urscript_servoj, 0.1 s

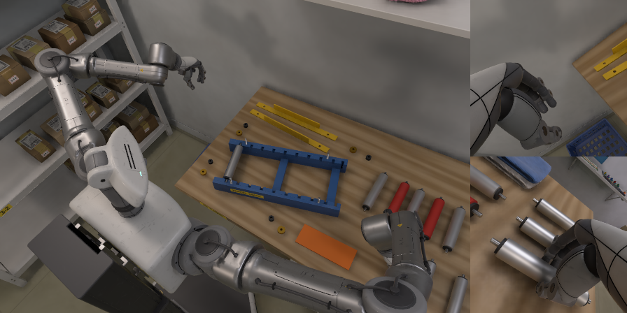R joints 94 101 -122 105 -117 71 -60, 429 -626 27, 0 1 -100, 1 -100 -1, 26, tips 15 29 134, 25 70 135, 7 71 135, -11 46 60. L joints 102 87 -101 126 68 -56 70, 621 322 222, 0 0 -100, -100 0 0, 30, tips 15 -27 134, 26 -74 135, 7 -74 135, -11 -43 71. Torso joints 630. Base. Camera -41 -505 1103, 41 43 -80, 59 -80 -12
servoj([1.6389, 1.7636, -2.1337, 1.8303, -2.0359, 1.2385, -1.0439]) # right
rq_move(192) # right
set_thumb([0.015, 0.029, 0.134]) # right
set_index([0.025, 0.070, 0.135]) # right
set_middle([0.007, 0.071, 0.135]) # right
set_ring([-0.011, 0.046, 0.060]) # right
servoj([1.7843, 1.5254, -1.7569, 2.2049, 1.1800, -0.9787, 1.2181]) # left
rq_move(180) # left
set_thumb([0.015, -0.027, 0.134]) # left
set_index([0.026, -0.074, 0.135]) # left
set_middle([0.007, -0.074, 0.135]) # left
set_ring([-0.011, -0.043, 0.071]) # left
set_torso([0.630])
set_base([0.000, 0.000, 0.0000])

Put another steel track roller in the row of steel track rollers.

servoj([1.6234, 1.7534, -2.1356, 1.8297, -2.0439, 1.2260, -1.0256]) # right
rq_move(229) # right
set_thumb([0.016, 0.056, 0.125]) # right
set_index([0.024, 0.056, 0.131]) # right
set_middle([0.006, 0.057, 0.130]) # right
rq_move(179) # left
set_ring([-0.011, -0.044, 0.071]) # left
set_base([0.000, 0.000, 0.0002])
